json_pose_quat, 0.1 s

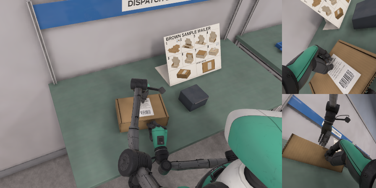R 476 -18 932, 84 -24 -48, 40 -33 86, 0, tips 16 43 123, 24 50 125, 7 49 125, -10 42 57, -22 42 51. L 605 -63 976, -4 4 -100, -70 71 6, 11, tips 15 -34 124, 21 -61 126, 4 -59 125, -13 -59 122, -28 -61 109. Base. Camera 31 397 1834, 53 -41 -74, -55 -84 7
{"right": {"position": [0.476, -0.018, 0.932], "rotation": [0.371, 0.737, 0.445, 0.349], "gripper": 0.000, "thumb": [0.016, 0.043, 0.123], "index": [0.024, 0.050, 0.125], "middle": [0.007, 0.049, 0.125], "ring": [-0.010, 0.042, 0.057], "little": [-0.022, 0.042, 0.051]}, "left": {"position": [0.605, -0.063, 0.976], "rotation": [0.012, 0.379, -0.925, -0.026], "gripper": 0.011, "thumb": [0.015, -0.034, 0.124], "index": [0.021, -0.061, 0.126], "middle": [0.004, -0.059, 0.125], "ring": [-0.013, -0.059, 0.122], "little": [-0.028, -0.061, 0.109]}, "base": [0.000, 0.000, 0.000]}

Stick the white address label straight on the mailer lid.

{"right": {"position": [0.477, -0.018, 0.931], "rotation": [0.370, 0.737, 0.445, 0.349], "thumb": [0.017, 0.058, 0.117], "index": [0.021, 0.042, 0.122], "middle": [0.005, 0.042, 0.120], "ring": [-0.010, 0.043, 0.056], "little": [-0.021, 0.041, 0.052]}, "left": {"position": [0.603, -0.059, 0.970], "rotation": [0.014, 0.380, -0.924, -0.031], "gripper": 0.014, "thumb": [0.015, -0.035, 0.125], "index": [0.021, -0.066, 0.127]}}
